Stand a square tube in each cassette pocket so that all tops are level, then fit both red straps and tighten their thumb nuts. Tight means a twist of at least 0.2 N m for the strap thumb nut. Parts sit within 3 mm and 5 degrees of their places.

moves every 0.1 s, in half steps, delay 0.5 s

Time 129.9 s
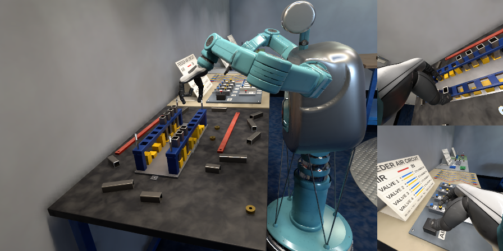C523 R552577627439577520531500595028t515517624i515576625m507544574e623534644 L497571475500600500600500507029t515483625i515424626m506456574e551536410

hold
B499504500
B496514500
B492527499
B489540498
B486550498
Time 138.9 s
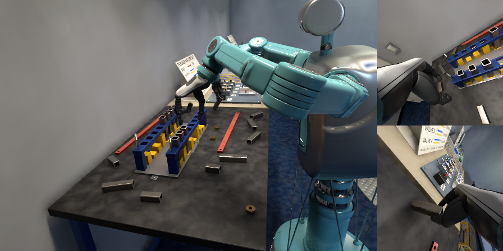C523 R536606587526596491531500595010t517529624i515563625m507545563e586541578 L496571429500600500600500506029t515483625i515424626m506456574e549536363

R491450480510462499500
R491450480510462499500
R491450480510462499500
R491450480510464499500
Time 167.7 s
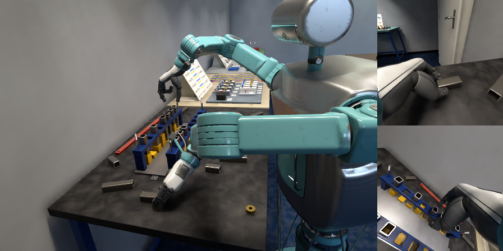C523 R476571485500600500405500531028t515517624i515576625m506544574e546531534 L467623398437577511516500599007t515466624i521433625m507456572e512555357

hold
Li501529488m500500497
hold
Lt508472488i494529487m500499498
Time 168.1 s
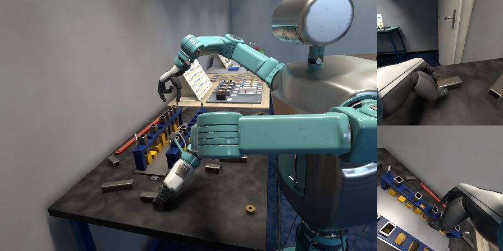C523 R476571485500600500405500531028t515517624i515576625m506544574e546531534 L467623398437577511517500599007t515467624i515433625m507456568e512555357

Lt506486495i490519492m500499500
Lt503502501i498499500m500500501
Lt503502500i503499500
Lt502501500i504499500
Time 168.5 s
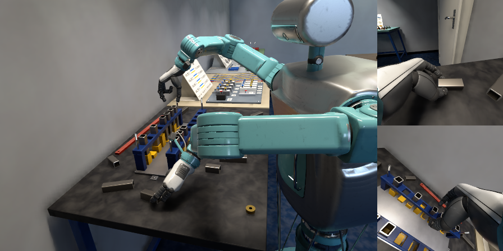C523 R476571485500600500405500531028t515517624i515576625m506544574e546531534 L467623398437577511516500599006t514466623i524434625m507456565e512555357

Lt502501500i502499500
Lt501503500i500498500m500500501
Lt501508500i498494500m500501503
Li497494500
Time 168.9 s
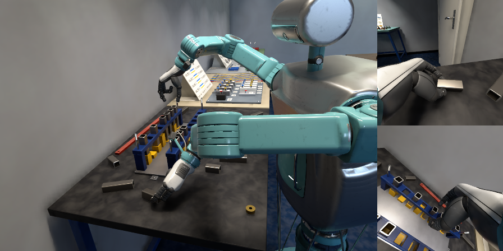C523 R476571485500600500405500531028t515517624i515576625m506544574e546531534 L467622398436576511517500599007t511467623i523434625m507455564e512555357

Lt501507500i496496500m500500504
Lt501504501i494499500m500500505
Lt502496501i491501500m500500506
Lt501496501
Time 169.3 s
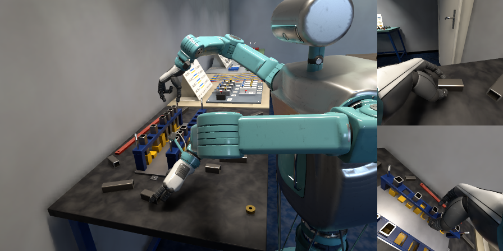C523 R476571485500600500405500531028t515517624i515576625m506544574e546531534 L467623398436577511516500599011t513469623i527431626m507456565e512555357

Lt501495500i496503499
Lt500496500i499505500
Lt500496500i500505500
Lt500496500i500505500
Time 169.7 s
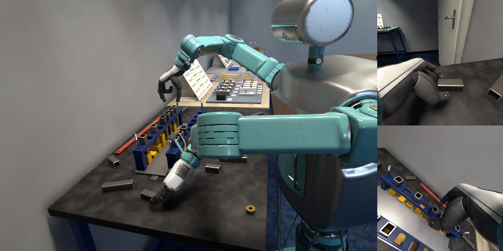C523 R476571485500600500405500531028t515517624i515576625m506544574e546531534 L467623398436577511516500599021t514477624i522425626m507457570e512555357

Lt500496500i500501500
Lt501495498i501507498
Lt502483494i503519494m500500498
Lt503473488i504529489m500500497
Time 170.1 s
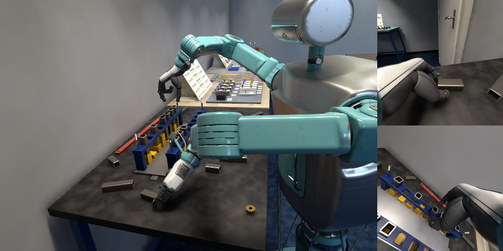C523 R476571485500600500405500531028t515517624i515576625m506544574e546531534 L467623398436577511516500599015t515472624i515428625m507457574e512555357

Lt503470487i504530488m500500497
Lt503471488m500500497
Lt503472488m500500497
Lm500500497
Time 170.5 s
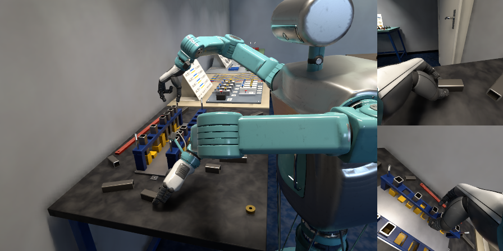C523 R476571485500600500405500531028t515517624i515576625m506544574e546531534 L467623398436577511517500599011t515469625i515431625m507457574e512555357

Lt505471487m500500497
hold
Lt506472487m500500497
hold
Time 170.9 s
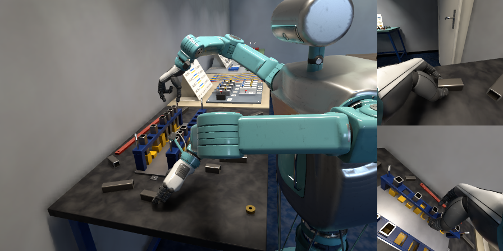C523 R476571485500600500405500531028t515517624i515576625m506544574e546531534 L467623398436577511516500599008t515468624i519433625m507457570e512555357

hold
L496482492498506494500t507472488m500499498
L493464486494512488500
L489452476491516482500
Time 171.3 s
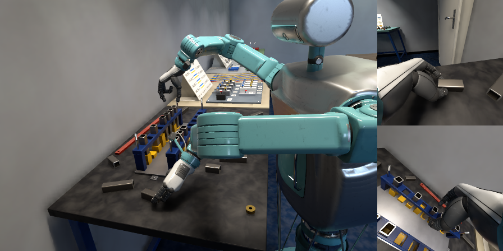C523 R476571485500600500405500531028t515517624i515576625m506544574e546531534 L467623398436577511516500599007t514467623i520434625m507457566e512555357

L487448471487520475500
L483446465483522475500
L483448465483524475500t507471487m500499500
L483450465481524477500
